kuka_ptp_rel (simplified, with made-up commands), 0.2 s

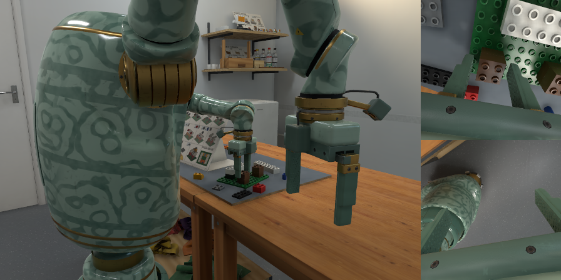R joints 14 137 -24 144 124 -50 46, 294 -373 206, 0 0 -100, 0 -100 0, 110. L joints 73 52 -82 117 -144 103 -25, 429 226 54, 0 0 -100, 84 55 0, 45. Torso joints 256. Base. Camera 21 -745 386, 28 94 -20, 96 -29 -1

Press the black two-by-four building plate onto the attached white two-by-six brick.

L: PTP_REL {A1 2.02, A2 0.49, A3 0.25, A4 1.23, A5 1.15, A6 1.81, A7 -1.35}
